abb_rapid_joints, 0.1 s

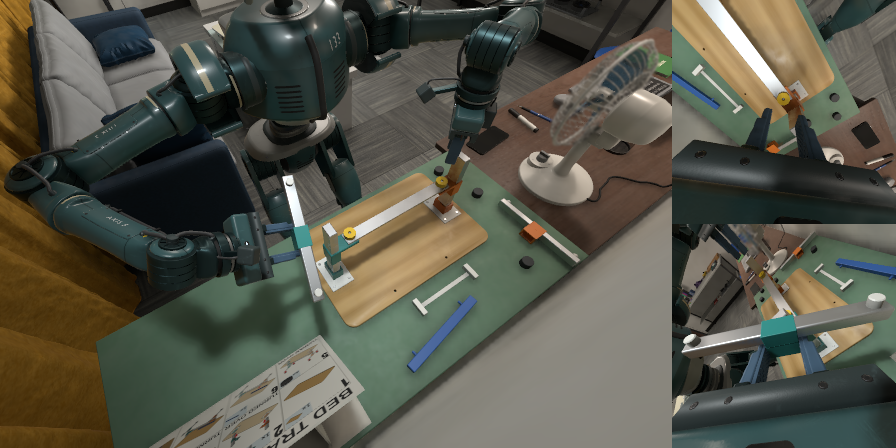R joints 82 78 -82 109 -36 63 -43, 404 -210 217, 1 87 -50, 86 -26 -43, 38. L joints 100 42 -80 108 -77 104 -72, 414 159 245, 0 0 -100, -64 77 0, 34. Torso joints 356. Base. Camera 692 -286 697, -48 27 -83, 54 84 -4
T_ROB_R: MoveAbsJ [81.7,78.0,-82.5,109.2,-36.0,62.6,-42.9], vmax, fine, tool0;
T_ROB_R: g_MoveTo 38.2;
T_ROB_L: MoveAbsJ [100.2,42.1,-79.8,108.0,-76.9,103.5,-72.3], vmax, fine, tool0;
T_ROB_L: g_MoveTo 33.8;
Set_torso [356.2];
Set_base [0.0,0.0,0.0];

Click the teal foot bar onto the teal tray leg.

T_ROB_R: MoveAbsJ [80.4,76.4,-80.7,110.0,-34.6,60.3,-51.2], vmax, fine, tool0;
T_ROB_R: g_MoveTo 0.4;
